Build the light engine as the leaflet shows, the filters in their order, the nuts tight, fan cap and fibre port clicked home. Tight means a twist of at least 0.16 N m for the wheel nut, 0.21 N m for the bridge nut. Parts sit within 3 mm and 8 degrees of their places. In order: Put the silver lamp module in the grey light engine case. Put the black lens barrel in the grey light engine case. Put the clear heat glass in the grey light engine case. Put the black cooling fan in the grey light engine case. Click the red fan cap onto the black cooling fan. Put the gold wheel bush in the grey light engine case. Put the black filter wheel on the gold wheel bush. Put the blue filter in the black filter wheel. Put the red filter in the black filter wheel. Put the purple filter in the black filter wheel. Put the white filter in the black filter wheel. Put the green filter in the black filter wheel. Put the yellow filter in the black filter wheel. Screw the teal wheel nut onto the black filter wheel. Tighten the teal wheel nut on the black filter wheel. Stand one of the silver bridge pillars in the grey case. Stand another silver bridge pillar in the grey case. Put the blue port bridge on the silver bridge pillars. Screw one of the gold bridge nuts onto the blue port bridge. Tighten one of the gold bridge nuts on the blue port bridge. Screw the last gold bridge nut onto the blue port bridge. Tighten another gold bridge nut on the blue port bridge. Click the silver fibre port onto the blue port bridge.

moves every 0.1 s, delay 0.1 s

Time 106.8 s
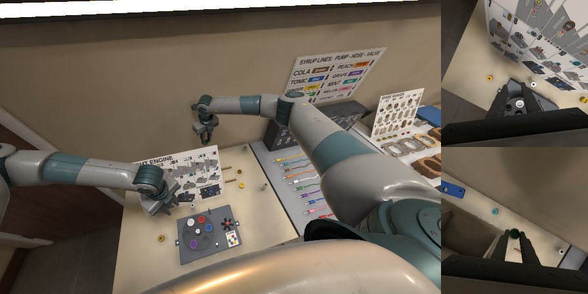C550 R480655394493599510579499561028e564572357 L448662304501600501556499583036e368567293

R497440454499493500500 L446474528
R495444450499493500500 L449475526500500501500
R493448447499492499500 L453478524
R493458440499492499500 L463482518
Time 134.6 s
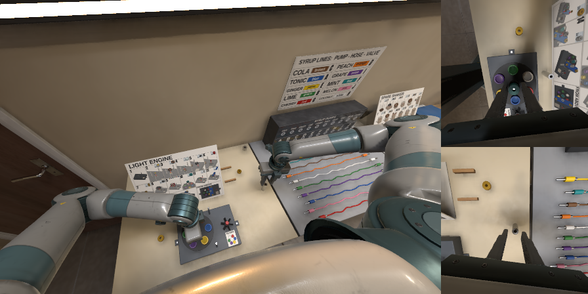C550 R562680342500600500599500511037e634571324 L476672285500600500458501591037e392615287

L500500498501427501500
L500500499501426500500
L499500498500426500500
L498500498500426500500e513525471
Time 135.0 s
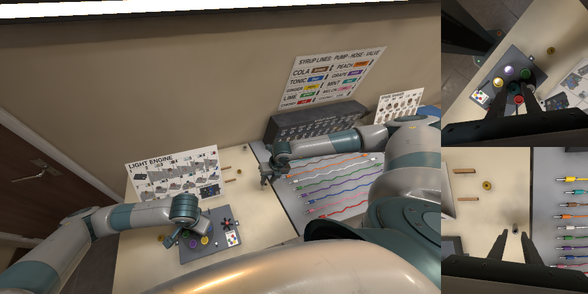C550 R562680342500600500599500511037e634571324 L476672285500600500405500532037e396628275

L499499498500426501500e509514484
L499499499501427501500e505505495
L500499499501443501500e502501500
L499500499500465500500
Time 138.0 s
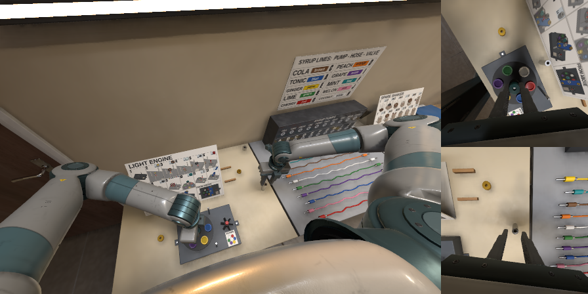C550 R562680342500600500599500511037e634572325 L477672285501600500513500599027e394596303

L497500500501573501500e518454529
L497500500501573501500
L497500500501573501500
L497500500501573500500e527453524
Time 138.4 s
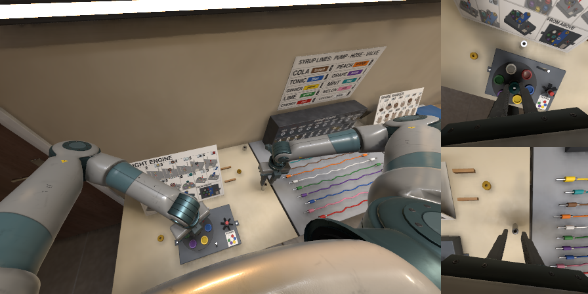C550 R562680342500600500599500511037e634572325 L476672284501600500580499559027e399582311

L497500500501573500500
L498500501501573500500
L498500501501573500500
L498500500501573500500e541452518
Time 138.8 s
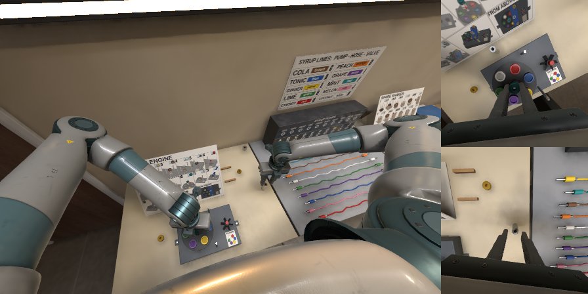C550 R562680342500600500599500511037e634571325 L476672284501600499599499483027e408568319

L498500500501573500500
L499500500501574500500
L499500500501573500500e554455510
L499499500501572500500e544465506
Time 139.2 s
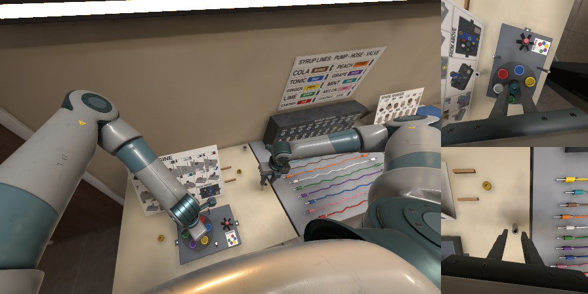C550 R562680342500600500599500511037e634571324 L476672284500600499556499417027e422553324

L499499500500570499500e536473502
L499499500500569499500e528478501
L499499499500558499500e522484500
L499499499500537500500
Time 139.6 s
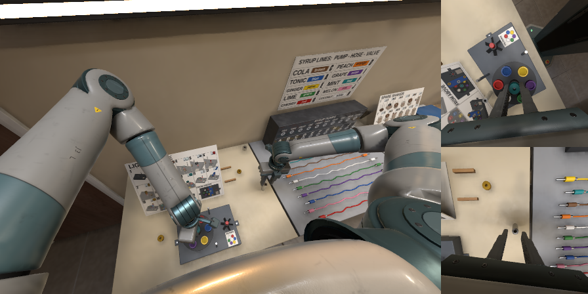C550 R562680341500600500599500511037e634571324 L476672285499600499481499402027e434543326

L499499499500518500500
hold
hold
hold
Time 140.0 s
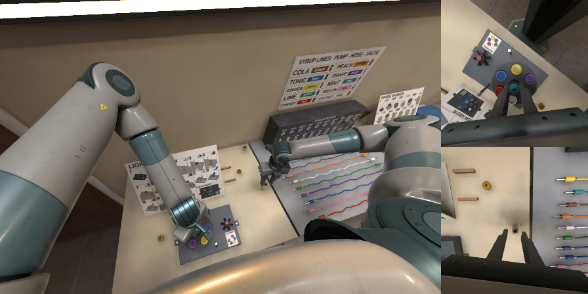C550 R562679341500600500599500511037e634571324 L476672285499600500451499413027e438541326

L499499499500500500515
L499499499500500500510
hold
hold
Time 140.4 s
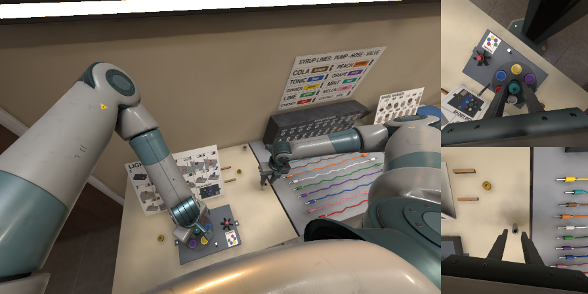C550 R562679341500600500599500511037e634571324 L476672285499600500450499413037e438541326

L499499498500497500500
L500499498500478500500
L500499498500455500500
L499500498500438499500
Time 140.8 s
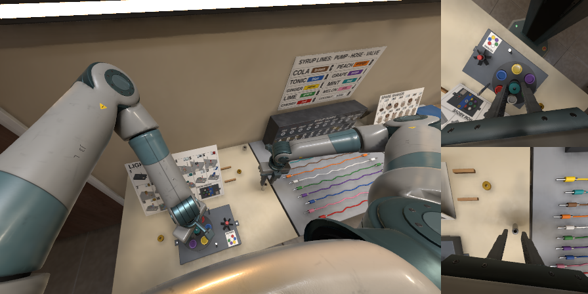C550 R562680341500600500599500511037e634571324 L476672285499600499456499410037e437542326

L498500498500430500500e436552489
L498500499500428500500
L498500499500427500500
L499500499501426500500
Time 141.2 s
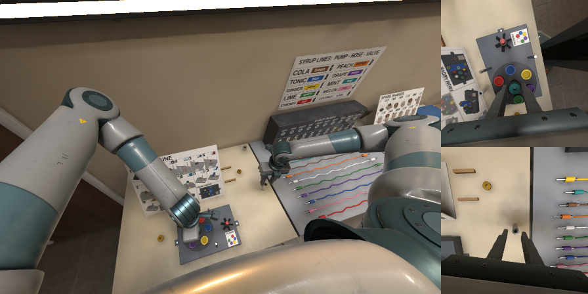C550 R562679341500600500599500511037e634571324 L476672284500600499526499403037e418556323

L499500498501426500500e462546480
L499500498500426500500
L499500499500426500500
L499500499500426500500
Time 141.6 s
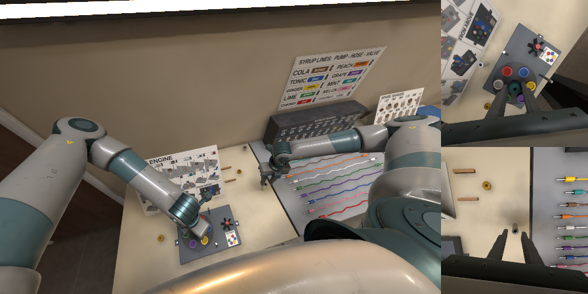C550 R562680341500600500599500511037e634571324 L476672285501600499588499453037e405572317

L499500499500426500500
L499500499501427500500
L499500499501427500500e484541474
L499500499501426500500
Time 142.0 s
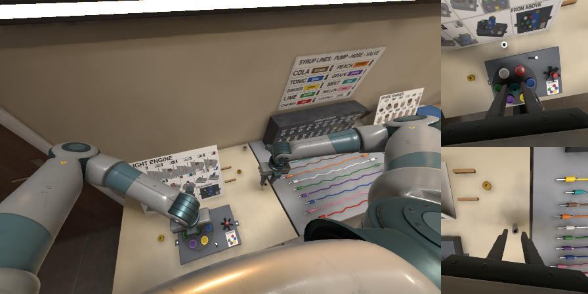C550 R562680341500600500599500511037e634572324 L476672285501600500594499533037e397587308

L500499499500426500500
L500500499500426500500
L499500499500426500500
L499500498500426501500
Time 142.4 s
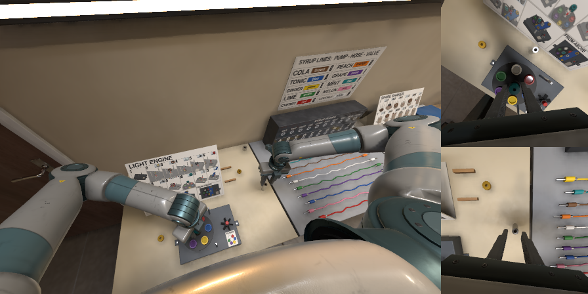C550 R562680341500600500599500511037e634571324 L476672285501600500550500587037e393600299

L499500498501426501500
L499500498501427501500
L499500499501427500500e502537467
L498500499501426500500
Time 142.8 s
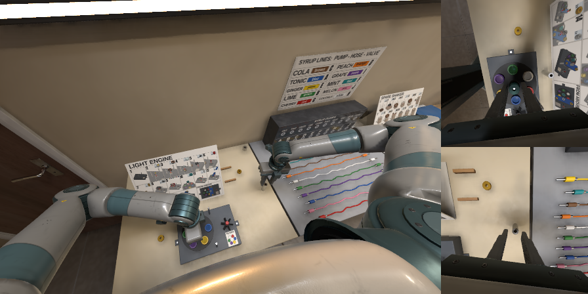C550 R562680342500600500599500511037e634571324 L476672285500600500461500592037e393614289

L498500499501426500500
L499499498501426500500
L499499498500426501500
L499499498500426501500e516532465
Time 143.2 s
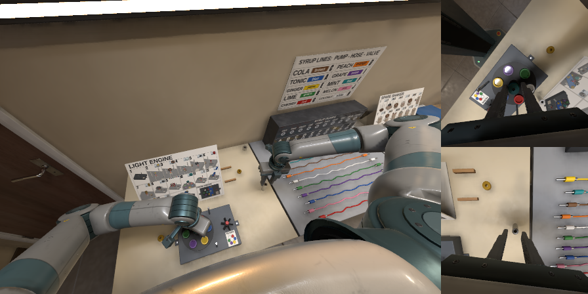C550 R562680342500600500599500511037e634571324 L476672285500600500406500534037e395626277

L499500499500426501500e512521476
L499500499501427501500e507511487
L499500499501430501500e503504495
L499500499501449500500
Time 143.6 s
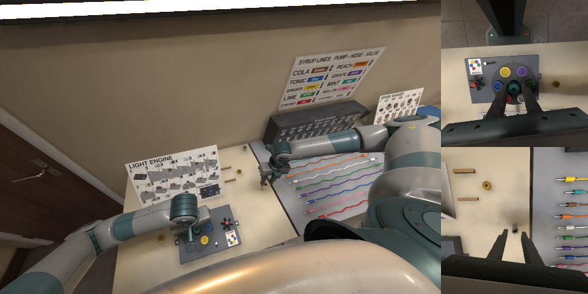C550 R562680342500600500599500511037e634572325 L476672285500600499411499454037e399634268

L499500499500471500500e500500501
hold
L500499499500496500484
hold
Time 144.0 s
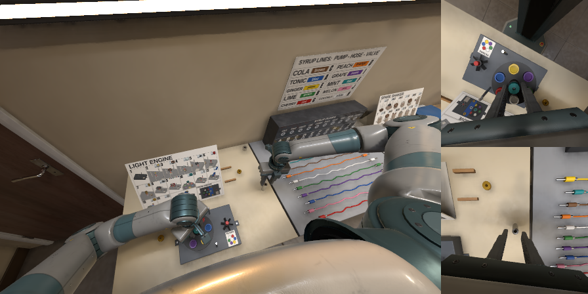C550 R562680342500600500599500511037e634572325 L476672285500600499440499420037e399635267

L499499498
hold
L499499498500504500500
L499499498500524500490
L499499498500546500500
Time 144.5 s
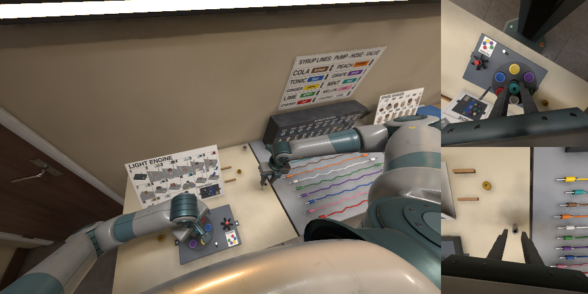C550 R562680342500600500599500511037e634571324 L476672285500600499440499420028e399635268

L499499498500563500500
L499499498500571500500
L499499498500574500500e488460540
L498499498500575500500
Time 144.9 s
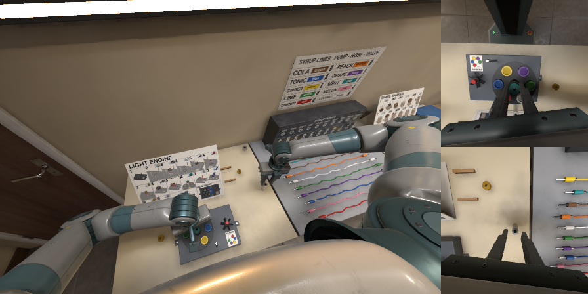C550 R562680342500600500599500511037e634571324 L476672285500600500406500466027e395627276

L498499498500575500500
L498499498500575501500
L498499498500575501500e499457537
L497499498500575500500
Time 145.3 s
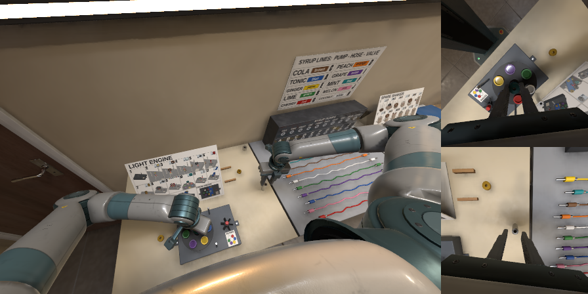C550 R562680342500600500599500511037e634572324 L476672285500600500411500546027e392614288

L497499498500575500500
L497499498501575500500e506455533
L497499498501576501500
L497499498501576500500
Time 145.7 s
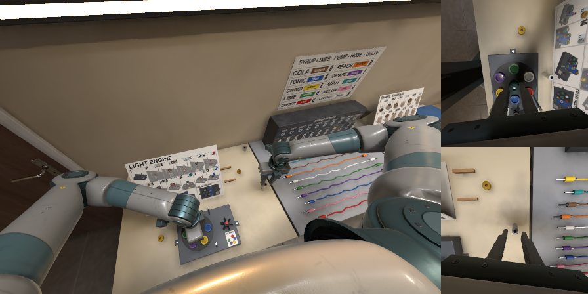C550 R562680342500600500599500511037e634572324 L477672285501600500473500596027e393601299

L497498498501576501500
L497498499501575500500e517452529
L497498499501575500500
L497498499501575500500
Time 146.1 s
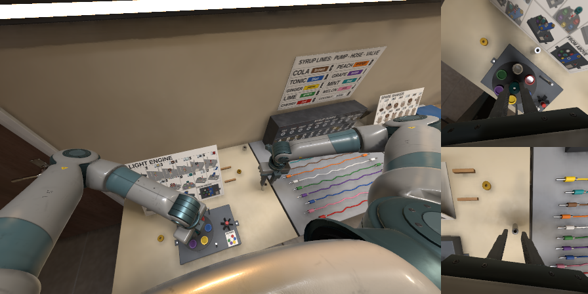C550 R562680341500600500599500511037e634572324 L477672284501600500553500585027e397587308

L497498499501575500500
L497499500501575500500e530450524
L498499500501576500500
L498499500501576500500
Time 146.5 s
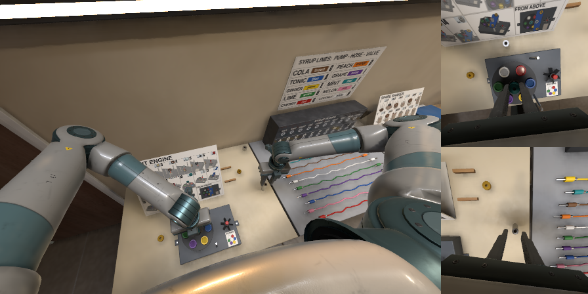C550 R562680341500600500599500511037e634572324 L476672284501600500598499518027e405573316

L498499500501576500500
L498498500501575500500e548449516
L499498500501575500500
L499498500501575500500
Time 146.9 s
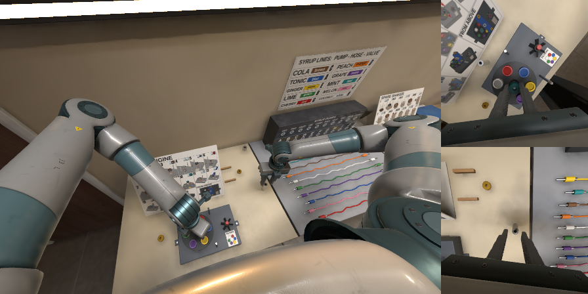C550 R562680342500600500599500511037e634572324 L476672284501600499580499439027e417558323

L499498500500573500500e550459506
L499498500500571500500e542467503
L499498500501571500500e531478501
L499498499501570500500e518486501
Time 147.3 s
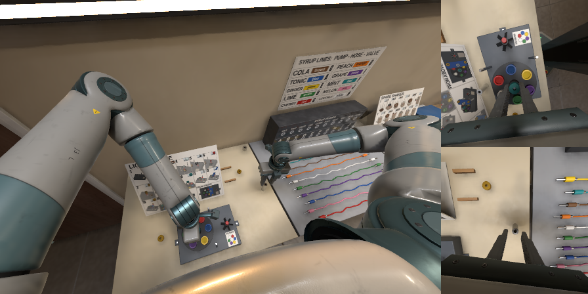C550 R562680341500600500599500511037e634572324 L476672284500600499511499401027e433545325

L499498499501555500500e508494500
hold
L499498498500515500500
hold
